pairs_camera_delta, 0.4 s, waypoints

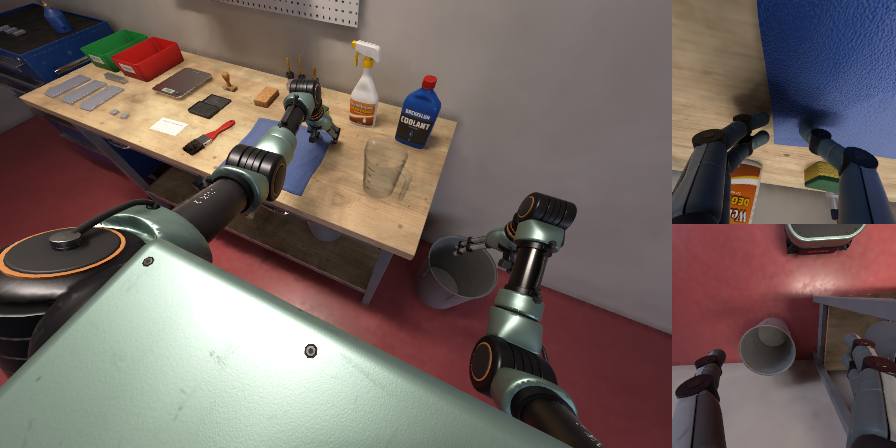R 425 102 677, 0 53 85, -90 -36 23, 126, tips 0 -75 146, 12 74 147, -12 74 147. L -35 -318 868, 20 16 97, -94 -24 24, 32, tips 0 25 146, 12 -24 147, -12 -24 147. Camera 1489, 0 -53 -85

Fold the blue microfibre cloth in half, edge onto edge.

R: position x=+0 y=+0 z=+0 rotation rx=+0.1 ry=+0.0 rz=+0.0 | L: position x=+0 y=+1 z=+1 rotation rx=+0.0 ry=+0.7 rz=+0.2 grip=-1 thumb thumb_x=+0 thumb_y=+0 thumb_z=+1 index index_x=+0 index_y=+0 index_z=+0 middle middle_x=+0 middle_y=+0 middle_z=+0
